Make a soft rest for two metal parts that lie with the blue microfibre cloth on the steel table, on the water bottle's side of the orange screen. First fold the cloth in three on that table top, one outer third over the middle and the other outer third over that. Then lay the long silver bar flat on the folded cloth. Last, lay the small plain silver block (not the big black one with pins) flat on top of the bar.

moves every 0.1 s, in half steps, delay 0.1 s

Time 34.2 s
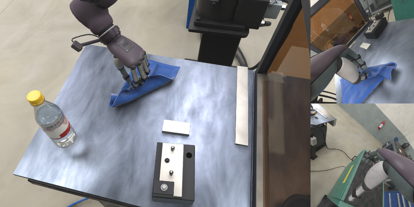C557 R457545113500600500597500477114t515476637i521609641m504609641r487610636l472611618e343489145 L478648369513599489418517555000t515470640i521454642m504455641r487458636l473455621e435538329

L451498510483458496500
L451498507482458494500
L450498502484460493500
L448500499482464491500
L448500497482468491500
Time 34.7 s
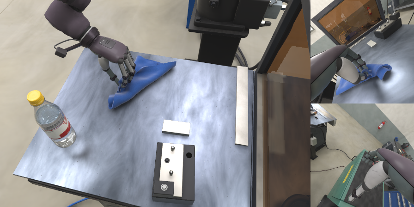C557 R457545113500600500597500477114t515476637i521609641m504609641r487610636l472611618e343489145 L468648370522596481406526523000t514470640i521454642m504455642r487458636l473455621e426534333

L448500494482472491500
L464498494486480493500
L479498497
hold
Lm501507496
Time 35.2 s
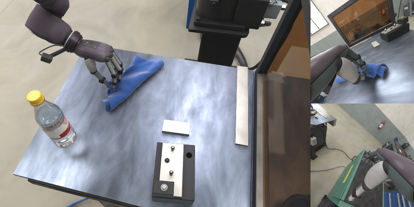C557 R457545113500600500597500477114t515476637i521609641m504609641r487610636l472611618e343489145 L462648369529593477405531509000t514469640i521454642m504455642r487458636l473455621e422534335

hold
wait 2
L496498485496502501500
L491498471491502502500
L490498459488504502500
L489500455487504500500
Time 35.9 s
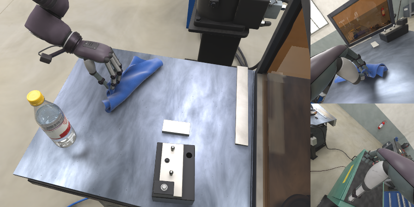C557 R457545114500600500597500477114t515476637i521609641m504609641r487610636l472611618e343489145 L461648367528593475405531508000t514469640i521454642m504455642r487458636l473455621e422534336

L490500456487504500500
L490500459486504501500e509500495
L491498471
hold
L496498493
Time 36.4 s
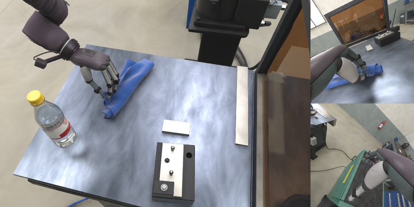C557 R457545113500600500597500477114t515476637i521609641m504609641r487610636l472611618e343489145 L459648359527590466405531508000t514469640i521454642m504455642r487458636l473455621e422534335

hold
hold
hold
hold
L515494493500502500500
L531490487500504500500
